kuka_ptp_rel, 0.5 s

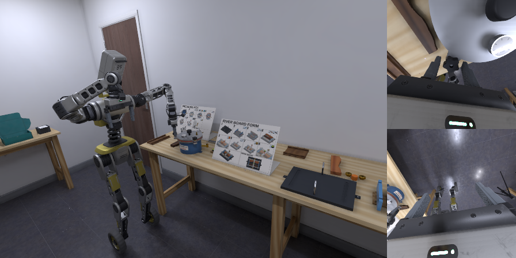R joints 110 32 -80 71 -79 115 -137, 499 -199 437, 0 0 -100, 0 -100 0, 110. L joints 18 99 -41 134 -99 68 -88, 266 358 146, 0 0 -100, 78 -63 0, 50. Torso joints 474. Base. Camera 1390 -690 699, -62 71 -33, 77 64 -9

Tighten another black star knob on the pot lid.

L: PTP_REL {A1 0.89, A2 -0.04, A3 -0.82, A4 0.10, A5 0.04, A6 0.20, A7 56.27}
